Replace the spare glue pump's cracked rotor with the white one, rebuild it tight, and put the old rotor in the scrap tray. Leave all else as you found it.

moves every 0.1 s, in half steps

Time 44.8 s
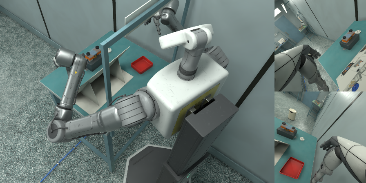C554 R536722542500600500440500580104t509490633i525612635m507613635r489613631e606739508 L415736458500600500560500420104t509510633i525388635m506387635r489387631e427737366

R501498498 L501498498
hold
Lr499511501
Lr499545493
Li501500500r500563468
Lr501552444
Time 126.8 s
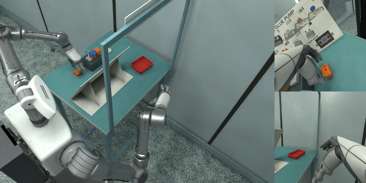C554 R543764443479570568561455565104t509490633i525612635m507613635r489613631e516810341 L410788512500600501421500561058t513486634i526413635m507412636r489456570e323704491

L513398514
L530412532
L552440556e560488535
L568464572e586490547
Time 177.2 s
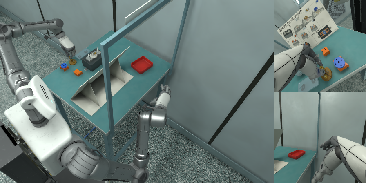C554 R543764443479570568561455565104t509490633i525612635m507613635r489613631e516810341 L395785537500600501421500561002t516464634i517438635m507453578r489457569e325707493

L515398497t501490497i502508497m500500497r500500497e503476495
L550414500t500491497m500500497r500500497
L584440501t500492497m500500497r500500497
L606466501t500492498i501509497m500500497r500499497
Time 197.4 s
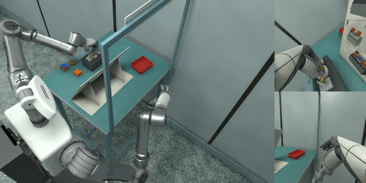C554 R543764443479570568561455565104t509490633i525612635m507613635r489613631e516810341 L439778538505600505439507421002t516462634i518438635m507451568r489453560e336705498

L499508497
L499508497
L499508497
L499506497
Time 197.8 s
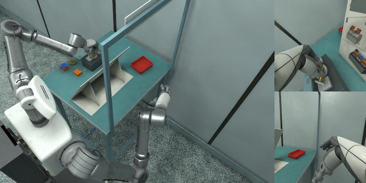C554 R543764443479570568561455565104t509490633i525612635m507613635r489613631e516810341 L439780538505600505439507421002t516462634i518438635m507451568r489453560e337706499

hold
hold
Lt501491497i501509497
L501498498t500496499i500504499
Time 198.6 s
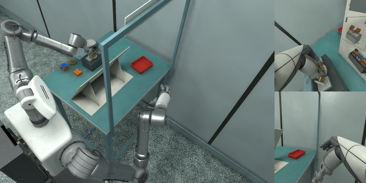C554 R543764443479570568561455565104t509490633i525612635m507613635r489613631e516810341 L439781538505600505438507421004t516464634i517436636m507451568r489453560e337706499

Lt500503500i500498500
L501494498502500501500t499505500i499495500m500500502r500501502
L499478497t499505500m500502504r500501505
L497462496500506500500m500503506r500501505
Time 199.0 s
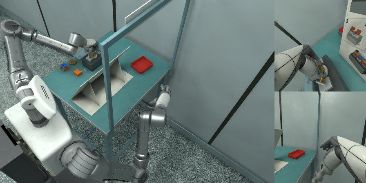C554 R543764443479570568561455565104t509490633i525612635m507613635r489613631e516810341 L439778538504600506438507421010t515469634i517432636m507453571r489454563e337706499

L490452492497524501500t500500499m500501507r500501506
L482452488496546503500t500499500r501501505
L475464487497560505500m500500503r501502505
L473478487497566505500m500500502
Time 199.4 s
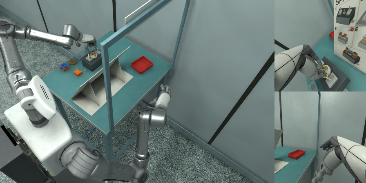C554 R543764443479570568561455565104t509490633i525612635m507613635r489613631e516810341 L436770537503600503419504442010t515468634i517431636m507454577r489456569e330702494

L474488486497568505500m499500502r500501502
L478490486497564505500m499500502e505486498
L488492489498540504500m500499502e512488502
L497494494499516502500
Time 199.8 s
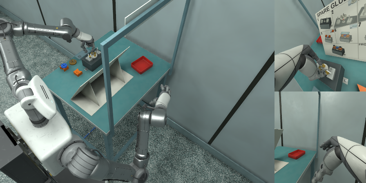C554 R543764443479570568561455565104t509490633i525612635m507613635r489613631e516810341 L431769534501600501402501481010t515468634i517431636m507453580r489457571e329699493

hold
hold
hold
L499524497499506502500
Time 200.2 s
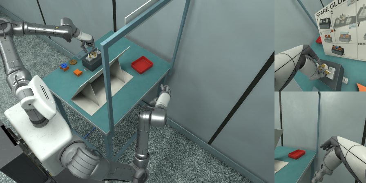C554 R543764443479570568561455565104t509490633i525612635m507613635r489613631e516810341 L431769534500600500402501482010t515468634i517431636m507453580r489457571e329699493

L501550498499510502500
L500550500500508500500
L500532500
L499520497
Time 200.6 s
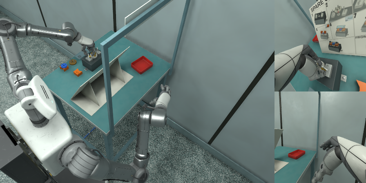C554 R543764443479570568561455565104t509490633i525612635m507613635r489613631e516810341 L431779535500600500401500487010t515468634i517431636m507453580r489457571e331701495

L498516495
L500510496
hold
hold
Lt500498500i500503500
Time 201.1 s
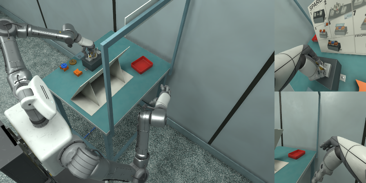C554 R543764443479570568561455565104t509490633i525612635m507613635r489613631e516810341 L431781535500600500401500487010t515468634i517431636m507453580r489457571e332702495

Lt501495500i501506500
Lt501494500i501506500
Lt501494500i501507500
Lt500498499i500503499
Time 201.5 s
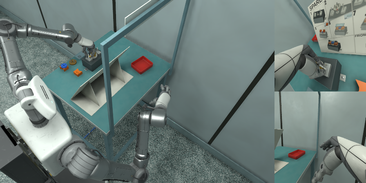C554 R543764443479570568561455565104t509490633i525612635m507613635r489613631e516810341 L431780535500600500401500487004t516465635i517436637m507453580r489457571e332702495

Lt501494498i501507498m500500499r500500499
Lt501489496i501510496m500500496r500500497
L499498497t501489497
Lt501489497i502511496m500500497r500500497
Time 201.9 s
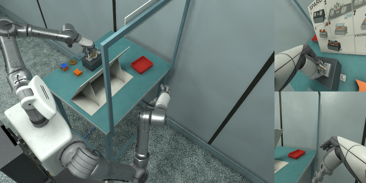C554 R543764443479570568561455565104t509490633i525612635m507613635r489613631e516810341 L431781535500600500401500487003t516464634i517437636m507453576r489456568e332702495

Lt501489497m500500497r500500497
Lt501489497m500500497r500500497
Lt501489497i501510497m500500497r500500497
Lt501489497m500500497r500499497
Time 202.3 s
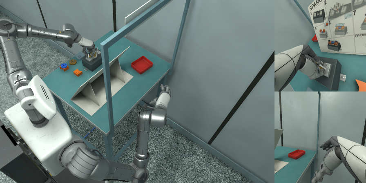C554 R543764443479570568561455565104t509490633i525612635m507613635r489613631e516810341 L431781535500600500401500487003t516464634i518438635m507453573r489456565e332702495

hold
Lt501489497m500500497r500499497
L499494497t501490497m500500497
L501480498t501490497r500499498
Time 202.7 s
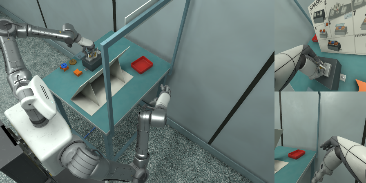C554 R543764443479570568561455565104t509490633i525612635m507613635r489613631e516810341 L431780535500600500401500487003t516464634i517437636m507452569r489455561e332702495

L502462496t501489497m500499498
L497438494t501489497r499498499
L485426485t501490497
L457442467t501490497
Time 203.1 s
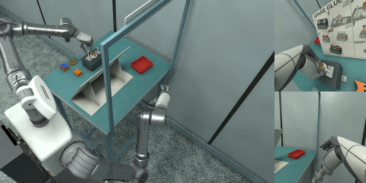C554 R543764443479570568561455565104t509490633i525612635m507613635r489613631e516810341 L429768533500600501401500487003t516464634i517437636m507451568r488453560e328700492

L427472451t501490497
L409494441t500490497
L407504437497500501500t500490497
L411512438t500490497i502511496
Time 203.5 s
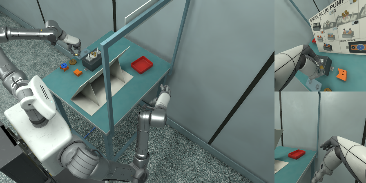C554 R542764443479570568561455565104t509490633i525612635m507613635r489613631e516810341 L410767521501600501401501486003t516464634i517437636m507451568r488453560e311702480

L413522438t500490497
L416534438t500490497e435526428
L417542439t500489497
L420546438t500489497
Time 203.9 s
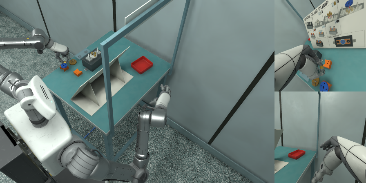C554 R543764443479570568561455565104t509490633i525612635m507613635r489613631e516810341 L392774509500600500401501486003t516464634i517438635m507451568r488453560e296708464

L422552439t500489497
L430558445t500489497e463516430
L439566453t500489497e473512444
L462574470t500489497e491502479
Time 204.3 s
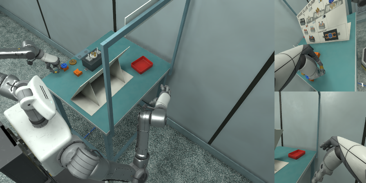C554 R543764442479570568561455565104t509490633i525612635m507613635r489613631e516810341 L378788499500600500401500486003t516464634i517438635m507451568r488453560e287711448

L484576487t500489497e507492516
L497558496t500489497
L499536497t500489497i501510497
L500522496t500489497
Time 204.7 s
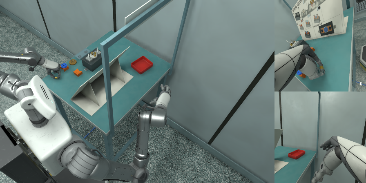C554 R543764443479570568561455565104t509490633i525612635m507613635r489613631e516810342 L377800498500600499401500487003t516464634i517438636m507451568r488453560e288709451

L500516496t500489497
L499508497t500489497
Lt500489497
Lt500490497
Lt500490497
